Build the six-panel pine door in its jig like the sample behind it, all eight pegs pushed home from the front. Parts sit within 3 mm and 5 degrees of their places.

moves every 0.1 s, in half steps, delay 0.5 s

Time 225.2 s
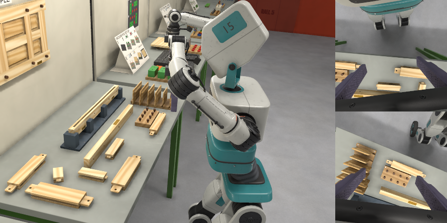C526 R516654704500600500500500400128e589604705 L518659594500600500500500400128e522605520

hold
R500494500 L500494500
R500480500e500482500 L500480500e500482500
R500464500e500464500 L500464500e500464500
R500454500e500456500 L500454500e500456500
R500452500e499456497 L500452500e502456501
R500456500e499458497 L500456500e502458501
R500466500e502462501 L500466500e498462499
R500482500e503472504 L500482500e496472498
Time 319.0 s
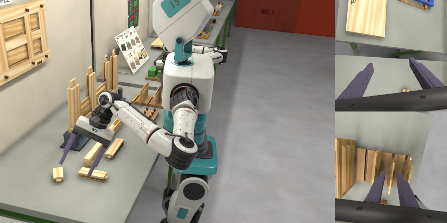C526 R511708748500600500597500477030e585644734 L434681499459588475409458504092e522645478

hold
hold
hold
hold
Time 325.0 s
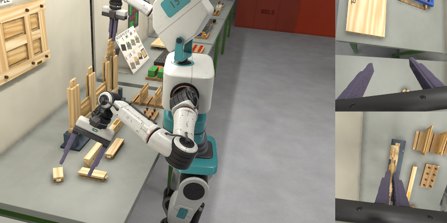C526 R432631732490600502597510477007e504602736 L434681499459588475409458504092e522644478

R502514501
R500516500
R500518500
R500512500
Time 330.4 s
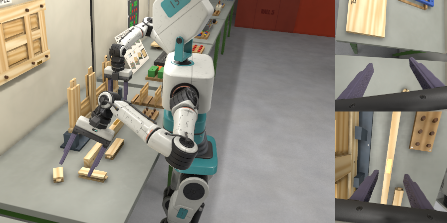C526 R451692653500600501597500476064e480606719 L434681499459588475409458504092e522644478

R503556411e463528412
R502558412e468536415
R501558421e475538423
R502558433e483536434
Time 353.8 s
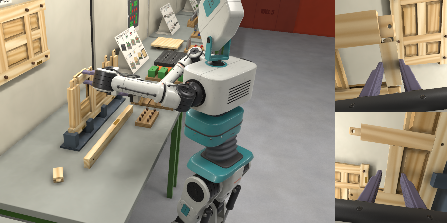C526 R433681689403500524500600500047e549640711 L410653645403500524499400498039e450623565

L500504500
hold
L500500500
L500504500
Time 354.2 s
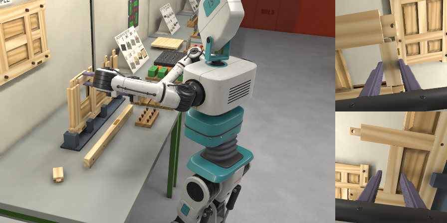C526 R433681689403500524500600500047e549640711 L410655645403500524500400500039e450624566

L500528500e495524504
L500556500e493542510
L500568500e493548512
L500570500e495556509
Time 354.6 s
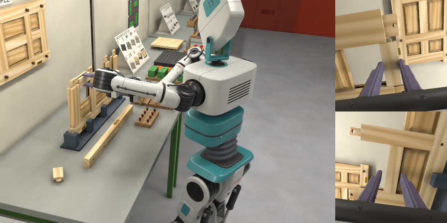C526 R433681689403500524500600500047e549640711 L410656645403500524500400500039e449625566

L502564501
L500556500
L500544500e501536503
L500532500e501532498
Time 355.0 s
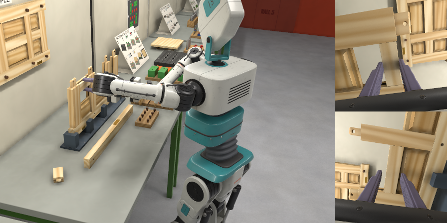C526 R433681689403500524500600500047e549640711 L410664645403500524500400500039e449629568

L500516500e501516498
hold
hold
hold
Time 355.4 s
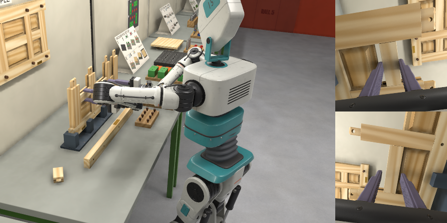C526 R433681689403500524500600500047e549640711 L410678645403500524500400500039e448640570

L500500500500500500510
L500500500500500500508
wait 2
R520500506492502498500e510488510 L506500497e500498500
R555502516483506493500e530478532 L521500495e499502502
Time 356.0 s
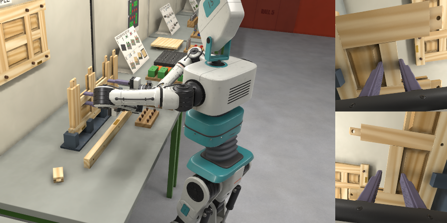C526 R433681689403500524500600500047e549640711 L410681645403500524500400500039e448644570

R584502529473510490500e553474549 L538498484e502518492
R597502536467512489500e566474556 L549498467e502526479
R601502540465514488500e574474553 L534502441501500498500e506526442
R601502545465516488500e580478550 L497506417503502495500e514510394
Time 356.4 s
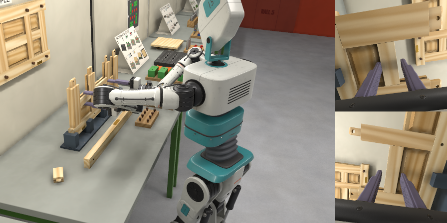C526 R433681689403500524500600500047e549640711 L410681645403500524500400500047e448644570

R600500547467518489500e581480543 L466510402506504485500
R601502549466520491500e587482540 L458518400510506473500
R601502552466522491500e594482537 L459524403511508463500
R601502552466522491500e598482530 L462528402511508454500
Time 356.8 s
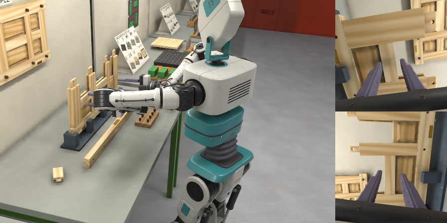C526 R449681695405512529506598481047e560635720 L418681641403501524500400500047e448647568

R599502553466524491500e600484522 L464532401513506450500
R599502553467526489500e603486515 L468538403513504446500
R595502551471526491500e599488505 L472536412512502448517
R587500549474524493500e598492500 L477530424512500452500e567478456
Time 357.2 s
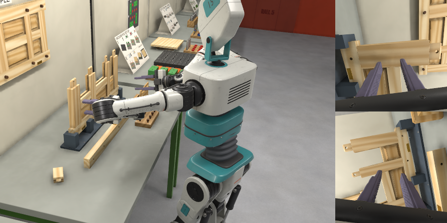C526 R471682705411528536510589455047e578630730 L413683621404511527488401496047e455645539

R582502546474524493500e591496495 L481530429508500455500e538456480
R578502544476524494500e585498489 L482530431506498455500e518450492
R577502543479524493500 L484532432505496457500e504462500
R580500545479526493500 L488536430506494455500
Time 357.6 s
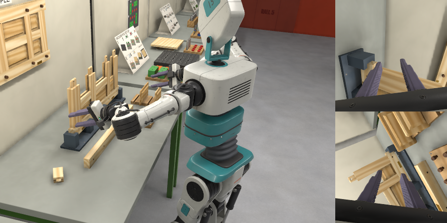C526 R493682716420543542506574433047e600627735 L405691600416543533452413489047e480642508

R591500551476530494500 L489542424504492450500
R598500555474534493500 L493550419502492446500
R598500555475534491500 L501556421501492444500
R600500556477536492500 L508560425499492447500
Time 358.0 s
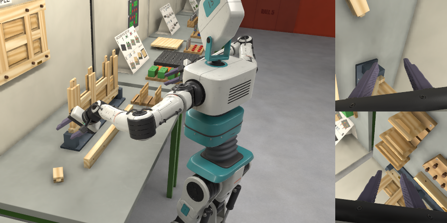C526 R512682726430555545496560420047e621626734 L401697583435566536425436483064e490634501

R600500556479538493500 L514562435496492457500
R602500555481540492500 L517552452495492470500
R601500557481542492500 L510526478496496486500
R601500557481542492500 L503506495497498496500
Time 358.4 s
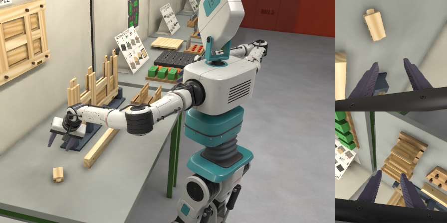C526 R532682737443567548480545413047e641630728 L398706566461585536408468476064e487633503

R603498557484544492500
R599498553487544491500e515516485 L498500499
R588498547489542492500e505514491
R567496536492532494500
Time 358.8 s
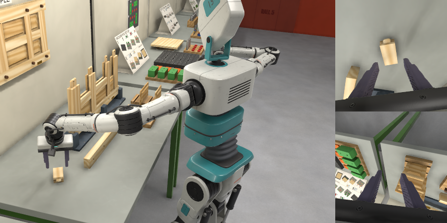C526 R556682750463579549454531416047e657639719 L401719552490594533404500471064e477637509

R533498518497516496500
hold
hold
hold
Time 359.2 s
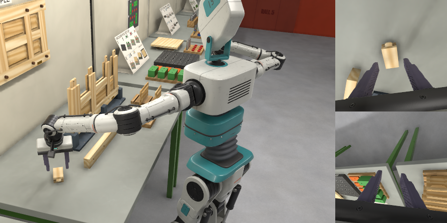C526 R575682761480585548434524429047e661642715 L401719552490594533404500471064e477637510

hold
L500512500
L501526498
L500532500
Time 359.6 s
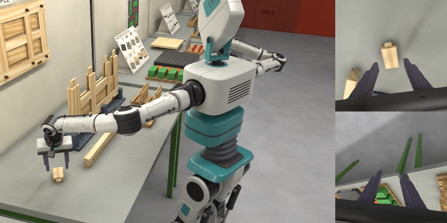C526 R584682765489588547425523438047e661643715 L401719551490594533404500470064e477637510

L502528501
L500516500
hold
hold
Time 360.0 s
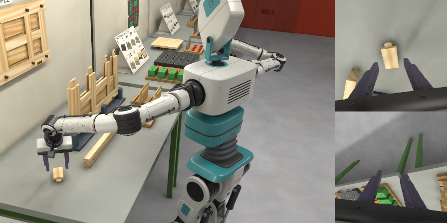C526 R584682765489588547425524439047e661643715 L401721551490594533404500470064e477637510

L500500500500500500460
L500500500500500500460
L500500500500500500460
hold
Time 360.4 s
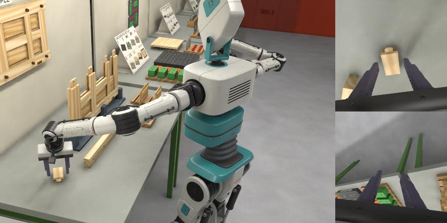C526 R584682765489588547425524439047e661643715 L401726551490594533404500471064e476638511

L500500500500500500460
L500500500500500500490
L500496500500500500490
L500480500500500500490
L500460500
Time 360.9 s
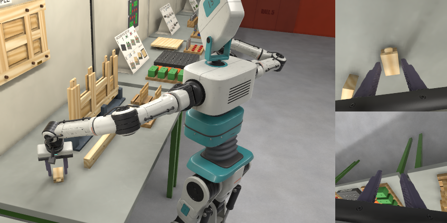C526 R584682765489588547425524439047e661643715 L401726551490594533404500471041e476638511

L502450501
L500450500
L500468500
hold
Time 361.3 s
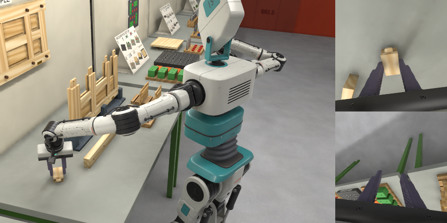C526 R584682765489588547425524439047e661643715 L401725551490594533404500471039e476638511

hold
hold
L513472518502504505500
L528442537505506512500
